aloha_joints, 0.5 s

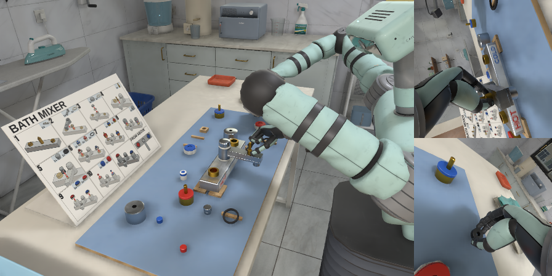R joints 121 87 -115 116 -143 90 -96, 546 -379 39, 0 0 -100, 62 -79 0, 17, tips 13 24 104, 20 55 105, 5 54 105. L joints 132 27 -99 126 93 -123 114, 464 -4 96, 56 56 -61, -74 67 -6, 4, tips 13 -27 104, 13 -50 106, 5 -37 56. Torso joints 130. Base. Camera 264 759 587, 36 -79 -50, -92 -40 -3
[2.309, 0.476, -1.734, 2.205, 1.632, -2.146, 1.995, 0.05, 0.013, -0.027, 0.104, 0.013, -0.050, 0.106, 0.005, -0.037, 0.056, 2.111, 1.525, -2.003, 2.017, -2.494, 1.569, -1.677, 0.21, 0.013, 0.024, 0.104, 0.020, 0.055, 0.105, 0.005, 0.054, 0.105, 0.130, 0.000, 0.000, 0.000]

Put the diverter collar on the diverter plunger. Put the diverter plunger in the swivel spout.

[2.309, 0.476, -1.735, 2.206, 1.631, -2.146, 1.996, 0.19, 0.014, -0.018, 0.104, 0.013, -0.059, 0.105, 0.005, -0.037, 0.058, 2.111, 1.525, -2.003, 2.017, -2.494, 1.570, -1.677, 0.03, 0.013, 0.035, 0.101, 0.019, 0.048, 0.103, 0.006, 0.049, 0.104, 0.130, 0.000, 0.000, 0.000]
